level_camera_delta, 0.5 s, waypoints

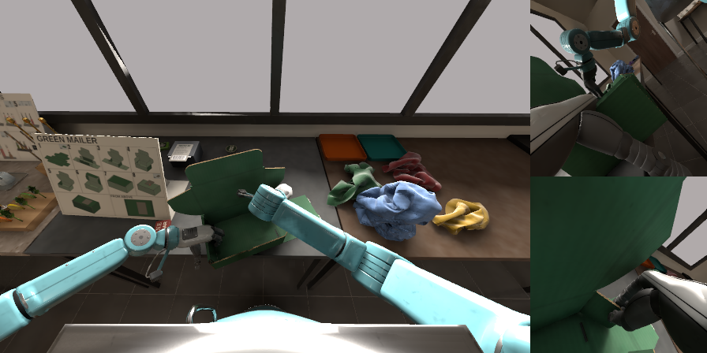R 48 544 344, -4 99 11, 63 -6 78, 0, tips 15 40 124, 22 51 126, 4 54 125. L -156 590 224, 37 92 14, -86 40 -32, 58, tips 61 32 105, 20 -40 114, 5 -42 111. Base. Head 0 49. Camera 1453, 0 75 66, 100 0 0

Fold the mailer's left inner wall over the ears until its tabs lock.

R500503500500500500500t505526488i497482491m500492496 L499506499500500499499t499501500i500500499m500502499 B500500500 E501500
